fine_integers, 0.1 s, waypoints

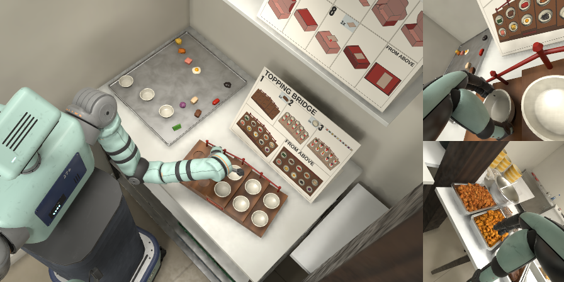R 390 -211 284, 0 0 -100, 100 0 0, 81, tips 13 -10 103, 18 89 104, 3 89 105. L 367 393 60, 0 0 -100, 50 -87 0, 47, tips 12 -10 104, 18 -69 105, 4 -69 105. Base. Camera 590 -222 1448, -18 44 -88, 90 44 3
38969,-21082,28387,-22197,-22202,17,8060,1260,-1026,10333,1784,8899,10428,338,8948,10526,36704,39345,5990,-30334,-8125,-15,4658,1197,-987,10423,1760,-6882,10541,386,-6927,10545,0,0,0

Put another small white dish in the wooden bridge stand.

38977,-21064,28376,-22205,-22212,24,8060,1260,-1026,10333,1784,8899,10428,338,8948,10526,36708,39349,5571,-30345,-8113,-15,3222,1310,-2061,10322,1715,-6087,10430,361,-6518,10448,0,0,0
